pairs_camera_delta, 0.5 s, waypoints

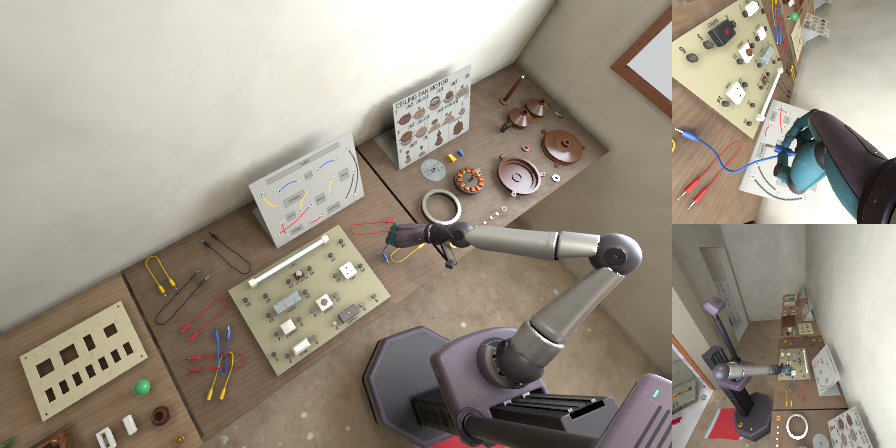R 194 30 1210, -32 -25 91, -92 32 -23, 1, tips 18 35 107, 19 56 108, 7 45 63, -11 43 56, -22 42 51. Base. Camera 1323, 9 -40 -91

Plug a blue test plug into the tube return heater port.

position x=+0 y=+0 z=+0 grip=-1 thumb thumb_x=+1 thumb_y=+7 thumb_z=-3 index index_x=+1 index_y=-6 index_z=-3 middle middle_x=+0 middle_y=+0 middle_z=+1 ring ring_x=+0 ring_y=+0 ring_z=+0 little little_x=+0 little_y=+0 little_z=+0
